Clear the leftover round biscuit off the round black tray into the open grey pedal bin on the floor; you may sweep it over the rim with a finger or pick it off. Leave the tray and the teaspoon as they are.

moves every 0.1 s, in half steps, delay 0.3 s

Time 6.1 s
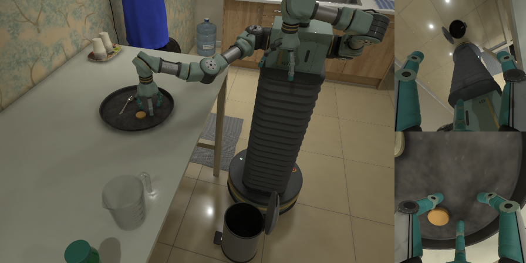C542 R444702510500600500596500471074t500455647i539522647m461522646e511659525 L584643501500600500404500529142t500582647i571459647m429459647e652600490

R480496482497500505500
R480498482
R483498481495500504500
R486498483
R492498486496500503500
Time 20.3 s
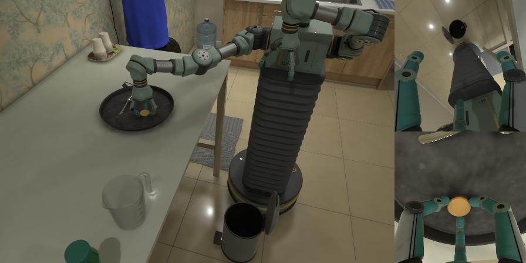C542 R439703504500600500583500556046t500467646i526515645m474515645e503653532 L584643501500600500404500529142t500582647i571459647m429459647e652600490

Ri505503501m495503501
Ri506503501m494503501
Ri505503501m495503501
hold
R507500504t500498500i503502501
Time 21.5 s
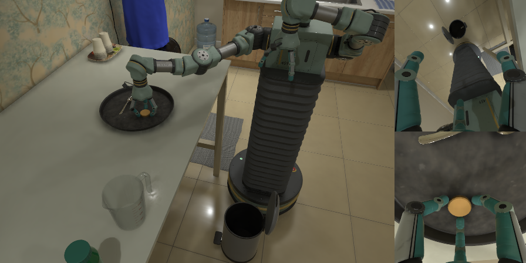C542 R439703504500600500583500556049t500469647i529517647m471516647e503653533 L584643501500600500404500529142t500582647i571459647m429459647e652600490

Rt500501500i499500500m501500500
Rt500504498i495497498m505497498
Rt500506497i492495497m508495497
hold
Ri493496498m507496498
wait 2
R505498503
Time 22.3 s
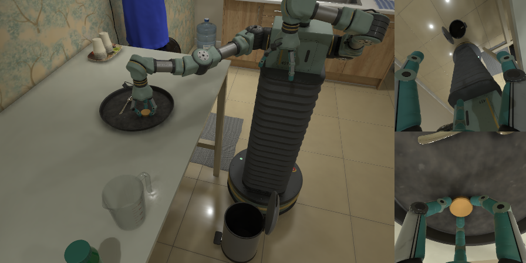C542 R439703505500600500583500556043t500472646i527515646m475515646e503653532 L584643501500600500404500529142t500582647i571459647m429459647e652600490

R505496503
R505492503
R507488504
R507482504
R509476505
R510474503
R510474503
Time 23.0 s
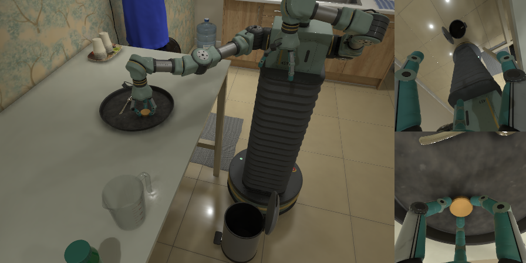C542 R439702504500600500583500556043t500472646i527515646m475515647e503652533 L584643501500600500404500529142t500582647i571459647m429459647e652600490

R510474503
R510474503
R510474506
R511474504
R511474504
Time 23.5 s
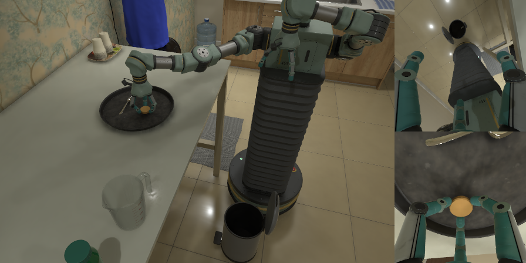C542 R439697504500600500583500556043t500472646i527515646m475515647e503649533 L584643501500600500404500529142t500582647i571459647m429459647e652599490

R511474504
R511476504
R513480505
R511484504
R511488504
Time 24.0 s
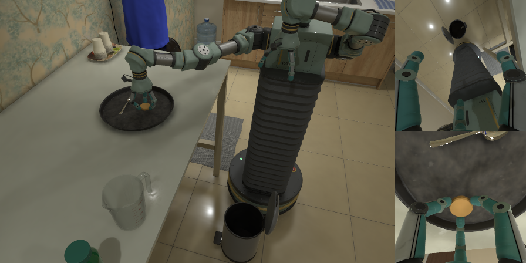C542 R440692504500600500583500556043t500472646i527515646m475515647e504647533 L584643501500600500404500529142t500582647i571459647m429459647e652600490

R509490505
hold
Rt500505499i492497498m507495498
hold
hold
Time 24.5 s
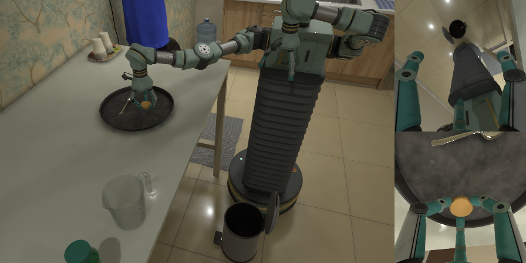C542 R441690504500600500583500556043t500472646i527515646m475515647e504646532 L584643501500600500404500529142t500582647i571459647m429459647e652600490

hold
hold
Re490510510
Rt500505498i494496498m508496497
L506498501
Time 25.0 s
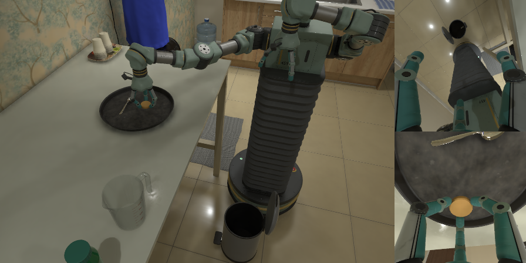C542 R440690504500600500583500556043t500472647i526516646m474515647e504646532 L584643501500600500404500529142t500582647i571459647m429459647e652600490

R510496503 L509498500
R512496502 L515498497
R515494497 L523498496
R522496494 L529500493
R529496489 L536498493
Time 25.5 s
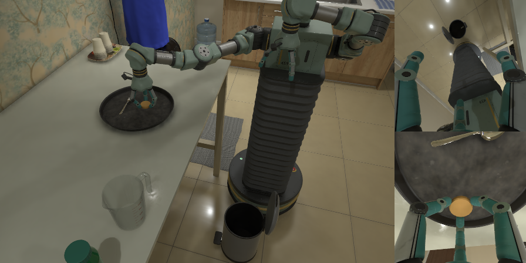C542 R441690504500600500583500556043t500472647i526515646m474515646e504647532 L585643500500600500404500529142t500582647i571459647m429459647e653600490

R537496482 L542498491
R547496473 L549496490
R554496464 L557496488
R561496456 L562496487
R568496451 L569496483
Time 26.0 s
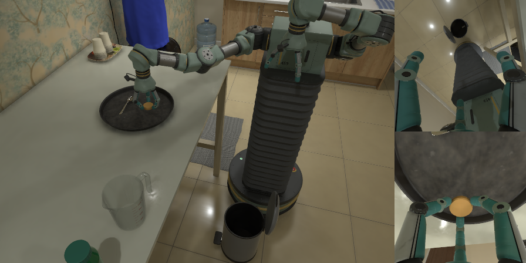C542 R446690500500600500583500556043t500472647i526515646m475515646e508650527 L592643498500600500404500529142t500582647i571459647m429459647e660600488

R572494448 L572496481
R576494449e563502453 L572496481
R580492451 L572498481
R584490451 L571496482
R585488453 L571496482
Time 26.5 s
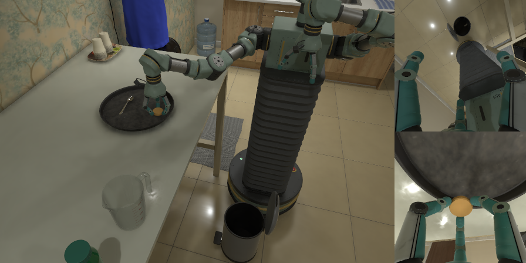C542 R459690489500600500583500556043t500472647i526515646m475515646e520652517 L606643494500600500404500529142t500582647i571459647m429459647e674600486

R583488452 L570496484
R582488452 L569496483
R585488449e554508477 L566498484
R588490448 L564500483
R592492450 L561502486
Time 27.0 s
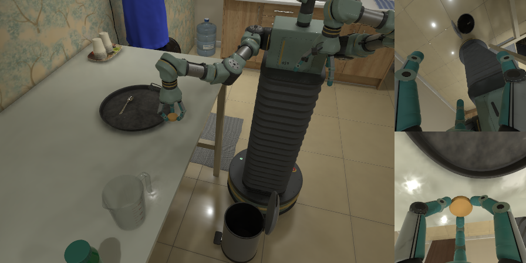C542 R476689478500600500583500556043t500472647i526515646m475515646e535652509 L621643490500600500404500529142t500582647i571459647m429459647e689601486

R593490451 L557500488
R594492454 L550498491
R595498457 L545496493
R592506462 L538498494
R587510466 L528498495
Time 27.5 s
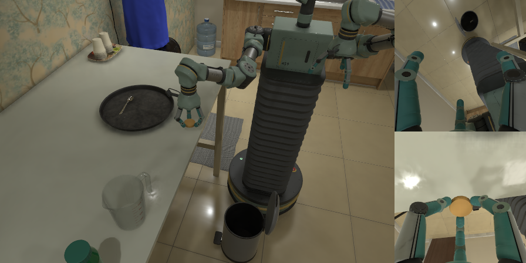C542 R495687466500600500583500556043t500472647i526515646m475515646e550653504 L633643486500600500404500529142t500582647i571459647m429459647e701603488

R581516469i494495498 L521500496
R577522472 L513498498
R573532476
R572542478
R567550482
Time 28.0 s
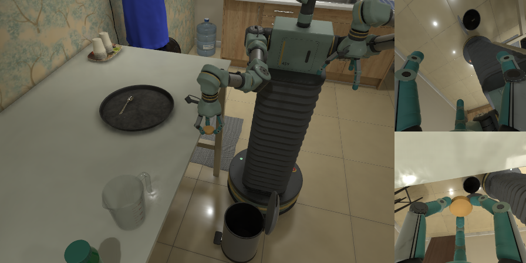C542 R514690458500600500583500556043t500472647i527515646m475515646e563657501 L640643484500600500404500529142t500582647i571459647m429459647e707604490

R564560483e529564509
R560568487
R555574487
R552578492
R548582497
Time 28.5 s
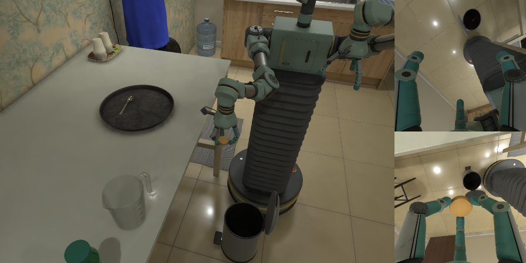C542 R527700453500600500583500556043t500472647i527515646m475515646e571665501 L640643484500600500404500529142t500582647i571459647m429459647e707604490

R546584503i493497498
R544586506
R544586508e503578531
R543584510e491584536
R541586513e483584539
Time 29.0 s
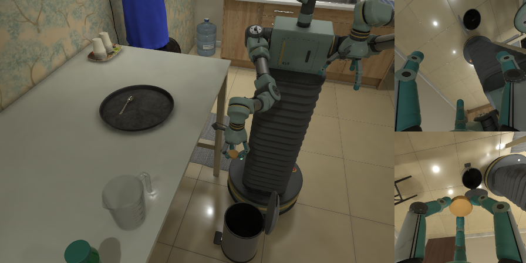C542 R539720451500600500583500556043t500472647i527515646m475515646e578683506 L640643484500600500404500529142t500582647i571459647m429459647e707604490

R537586516498500499500e485578540
R533586518e488568539
R533582518e492560539
R534580521e496554537
R536578522e498550536
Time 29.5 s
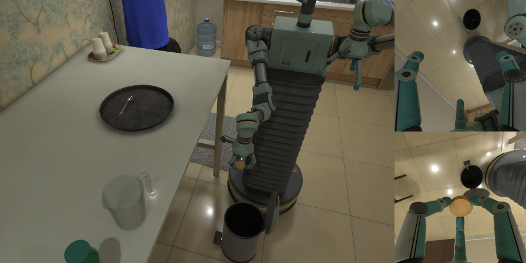C542 R547737452500600500583500556043t500472647i527515646m475515646e577697513 L640643484500600500404500529142t500582647i571459647m429459647e707604490

R534578526e496548537
R531578526e492548539
R529578530e489546540 L498498503
R530580533e496544541
R531580535e500540541
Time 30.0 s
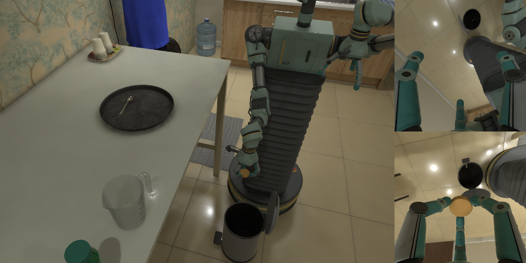C542 R555757457500600500583500556043t500472647i527515646m475515646e577712523 L640643484500600500404500529142t500582647i571459647m429459647e707604490

R534582537e508538539
R532582536e504534539
R529580534e504530534
R525576532e497526530
R525574530e499522527
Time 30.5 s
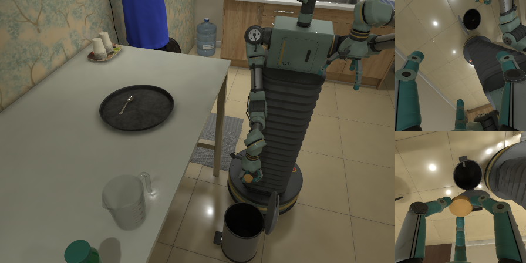C542 R562775464500600500583500556043t500472647i527515646m475515646e577722533 L640643484500600500404500529142t500582647i571459647m429459647e707604489

R523566529e497518521
R520556525e497514519
R517544523e499510513
R513536521e503508511
R511524517e503506506
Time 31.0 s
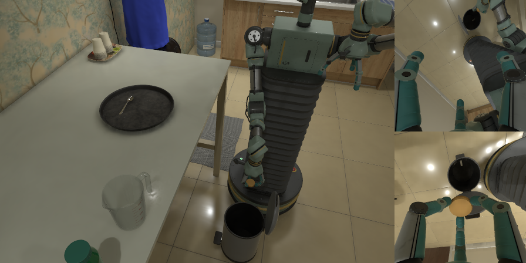C542 R568791469500600500583500556043t500472647i527515646m475515646e577727540 L640643484500600500404500529142t500582647i571459647m429459647e707604489

R508516511e498504503
R502508508e494500499
R499502506e495498497
Re497498496
hold
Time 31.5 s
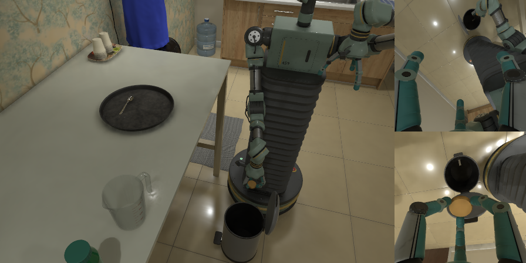C542 R570797472500600500583500556043t500472647i527515646m475515646e577729542 L640643484500600500404500529142t500582647i571459647m429459647e707604489

hold
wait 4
R495496502 L497496505
R491498500 L496496507
hold
hold
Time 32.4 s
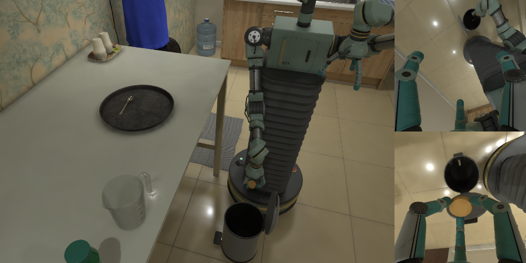C542 R570797472500600500583500556043t500472647i527515646m475515646e577729543 L640643484500600500404500529142t500582647i571459647m429459647e707604489

hold
hold
R501502503 L500502504
R501514503e497514494 L500514504e496524495
R501532503e497532494 L498532503e496542495
R498550503i493497498m506495497e497548494 L498552503e496558495
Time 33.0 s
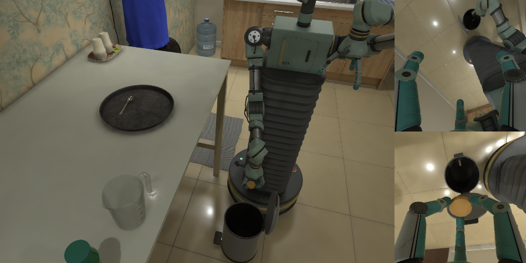C542 R569798472500600499583500556043t500472647i527515646m475515646e576729542 L640643485500600500404500529142t500582647i571459647m429459647e707604489

R498560503e499550493 L498560503e497562496
R499556502e500548491 L498556503e497556496
R499552502500500500500e500546491 L498552503e499554497
R499546502e499548493 L498548503e498552499
R499546502e498550495 L498548503e498552499
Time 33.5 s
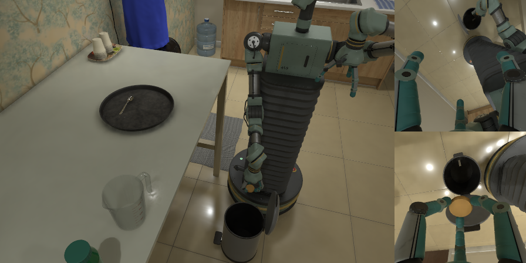C542 R569808472500600500583500556043t500472647i526515646m474514646e576737542 L640654485500600500404500529142t500582647i571459647m429459647e707614488

R499548502e498550495 L498550503e498554499
R499550502e498550495 L498548503e497554498
R498542503e499552497 L498542503e496550500
R499526502e498544499 L498526503e496536503
Ri494496498m507497498e497524498
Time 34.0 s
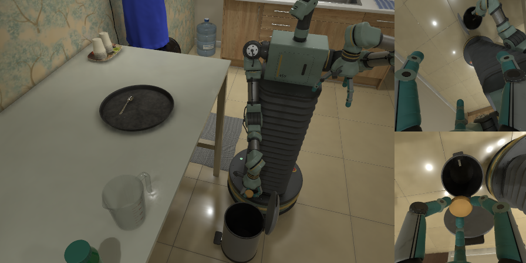C542 R569820472500600500583500556043t500472647i526515646m474514646e576749542 L640665485500600500404500529142t500582647i571459647m429459647e707625489

R499500502
hold
hold
hold
hold
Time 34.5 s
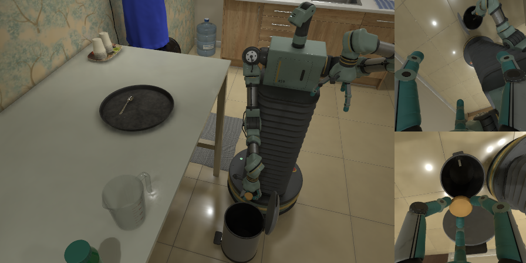C542 R569823472500600500583500556043t500472647i526515646m475515646e576755542 L640669485500600500404500529142t500582647i571459647m429459647e706630489

R501500503
R500504504
R500512504
R500520504
R499528502
R499534502
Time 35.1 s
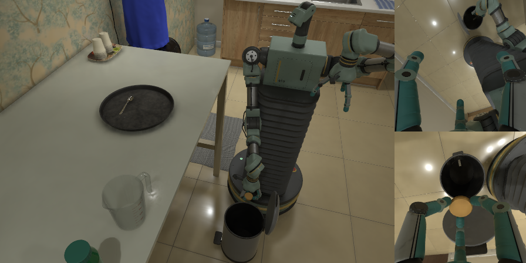C542 R569824472500600500583500556043t500472647i526515646m475515646e576754542 L640669485500600500404500529142t500582647i571459647m429459647e706630489

R498538503
R500540504
R500540504
R499538502
R499532502
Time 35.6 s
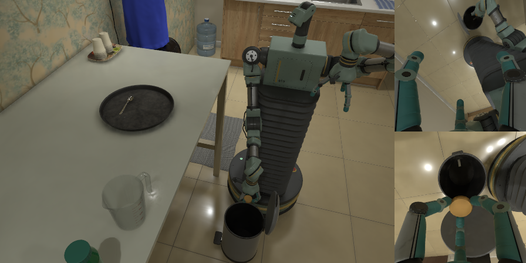C542 R569832472500600500583500556043t500472647i526515646m475515646e577753540 L640669485500600500404500529142t500582647i571459647m429459647e706630489

R499526502
R501518503
R503512504
hold
hold
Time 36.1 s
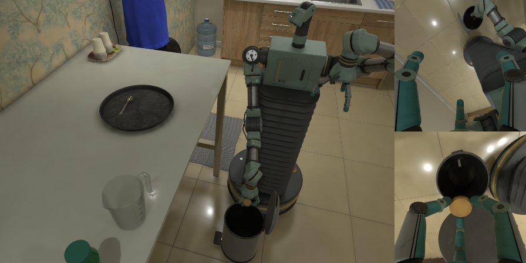C542 R569840472500600500583500556043t500472647i526515646m475515646e576750536 L640669485500600500404500529142t500582647i571459647m429459647e706630489

R499498502
hold
hold
hold
L498500503
